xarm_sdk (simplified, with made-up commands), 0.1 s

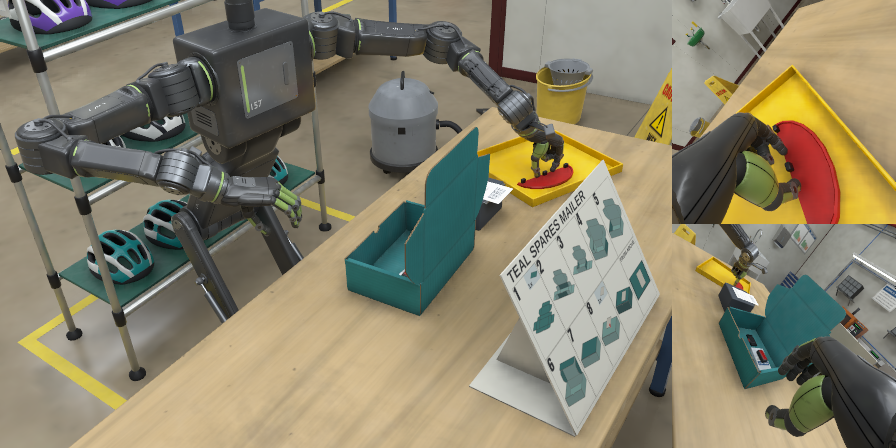R 432 -262 1042, 19 29 -94, 50 79 35, 42, tips 15 18 124, 20 75 125, 4 75 125, -13 76 122, -27 78 109. L 555 497 872, 0 0 -100, -27 -96 0, 21, tips 15 -22 124, 15 -71 125, 6 -43 74, -10 -41 66, -22 -39 60. Base. Camera 1346 -911 1768, -63 55 -55, 69 72 -7
right.set_servo_cartesian([431.5, -262.3, 1041.7, 159.8, 0.1, 147.5])
right.set_gripper_position(372)
right.move_thumb(14.9, 18.2, 124.1)
right.move_index(20.4, 75.2, 125.2)
right.move_middle(3.9, 75.0, 125.4)
right.move_ring(-12.6, 75.9, 121.5)
right.move_little(-27.2, 78.1, 108.9)
left.set_servo_cartesian([554.8, 497.1, 872.3, -180.0, -0.1, -15.8])
left.set_gripper_position(183)
left.move_thumb(14.5, -21.7, 123.9)
left.move_index(14.8, -71.4, 124.9)
left.move_middle(6.2, -43.4, 74.2)
left.move_ring(-9.7, -40.6, 65.9)
left.move_little(-21.5, -39.2, 59.8)
base.move(0.0, 0.0, 0.0)

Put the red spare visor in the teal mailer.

right.set_servo_cartesian([431.9, -262.0, 1041.5, 159.9, 0.1, 147.5])
right.move_thumb(15.1, 17.8, 123.9)
right.move_index(20.4, 75.7, 125.0)
right.move_middle(3.9, 75.2, 125.4)
right.move_ring(-12.6, 75.7, 121.5)
right.move_little(-27.2, 77.4, 109.3)
left.set_servo_cartesian([554.8, 496.4, 870.4, -180.2, 0.0, -15.9])
left.set_gripper_position(141)
left.move_thumb(14.6, -25.7, 124.9)
left.move_index(14.8, -68.4, 125.9)
left.move_middle(6.1, -43.5, 73.9)
left.move_ring(-9.8, -40.8, 66.0)
left.move_little(-21.1, -38.4, 59.3)
base.move(0.0, -0.1, 0.0)
